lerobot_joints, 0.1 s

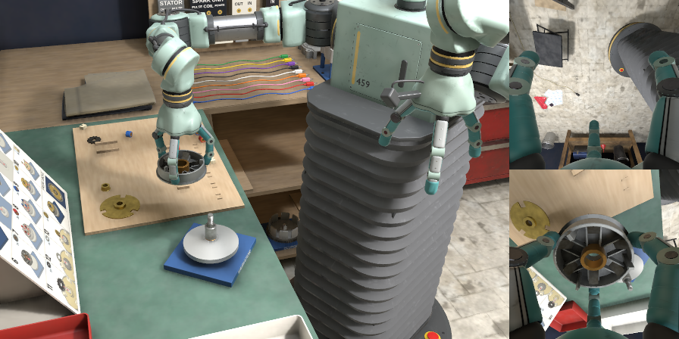R joints 85 45 -79 105 -134 122 101, 490 -237 932, 0 0 -100, -10 99 0, 95, tips 0 -56 147, 47 27 147, -48 28 147. L joints 128 53 -98 111 -107 128 -76, 401 272 1133, 0 0 -100, 0 -100 0, 142, tips 0 82 147, 71 -41 147, -71 -41 147. Torso joints 327. Base. Camera 1159 589 1601, -62 -57 -54, -68 73 2
{"right_j1.pos": 84.7, "right_j2.pos": 45.4, "right_j3.pos": -78.6, "right_j4.pos": 104.8, "right_j5.pos": -133.9, "right_j6.pos": 121.8, "right_j7.pos": 101.1, "right_grip.pos": 67, "right_thumb_x.pos": 0.0, "right_thumb_y.pos": -56.4, "right_thumb_z.pos": 146.6, "right_index_x.pos": 47.4, "right_index_y.pos": 27.0, "right_index_z.pos": 146.5, "right_middle_x.pos": -47.8, "right_middle_y.pos": 27.6, "right_middle_z.pos": 146.7, "left_j1.pos": 127.8, "left_j2.pos": 52.7, "left_j3.pos": -98.5, "left_j4.pos": 110.6, "left_j5.pos": -106.7, "left_j6.pos": 128.0, "left_j7.pos": -76.4, "left_grip.pos": 100, "left_thumb_x.pos": 0.0, "left_thumb_y.pos": 82.0, "left_thumb_z.pos": 146.6, "left_index_x.pos": 71.1, "left_index_y.pos": -41.1, "left_index_z.pos": 146.5, "left_middle_x.pos": -71.1, "left_middle_y.pos": -41.1, "left_middle_z.pos": 146.5, "t1.pos": 327.4, "forward.pos": 0.0, "left.pos": 0.0, "turn_left.pos": 0.0}

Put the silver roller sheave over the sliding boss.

{"right_j1.pos": 84.5, "right_j2.pos": 33.6, "right_j3.pos": -77.9, "right_j4.pos": 98.3, "right_j5.pos": -136.6, "right_j6.pos": 123.3, "right_j7.pos": 111.4, "right_grip.pos": 56, "right_thumb_x.pos": 0.0, "right_thumb_y.pos": -30.9, "right_thumb_z.pos": 143.6, "right_index_x.pos": 13.3, "right_index_y.pos": 7.8, "right_index_z.pos": 138.4, "right_middle_x.pos": -14.3, "right_middle_y.pos": 8.5, "right_middle_z.pos": 138.8, "left_j1.pos": 127.8, "left_j2.pos": 52.8, "left_j3.pos": -98.4, "left_j4.pos": 110.7, "left_j5.pos": -106.7, "left_j6.pos": 128.0, "left_j7.pos": -76.4, "left_grip.pos": 100, "left_thumb_x.pos": 0.0, "left_thumb_y.pos": 82.0, "left_thumb_z.pos": 146.6, "left_index_x.pos": 71.1, "left_index_y.pos": -41.1, "left_index_z.pos": 146.5, "left_middle_x.pos": -71.1, "left_middle_y.pos": -41.1, "left_middle_z.pos": 146.5, "t1.pos": 327.5, "forward.pos": 0.0, "left.pos": 0.0, "turn_left.pos": 0.0}
